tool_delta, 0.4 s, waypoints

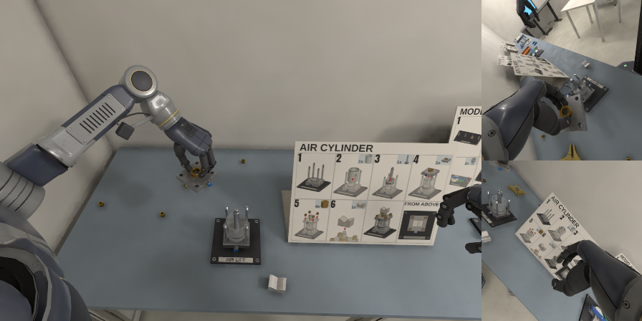R 378 377 199, 0 100 0, -26 0 97, 34, tips 15 22 125, 23 71 125, 6 71 125, -10 41 66, -21 39 60. L -112 446 409, 0 100 0, -95 -1 31, 20, tips 16 -26 124, 24 -61 125, 6 -60 125, -11 -43 56, -22 -42 51. Base. Head 15 45. Camera 666, 0 71 70, 100 0 0

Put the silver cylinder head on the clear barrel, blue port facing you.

R500500500500500500499t500500500i500500500r500500499l500500500 L513458501500500535485t500480495i499508498m499512494r500500500l501500500 B500500500 E500499
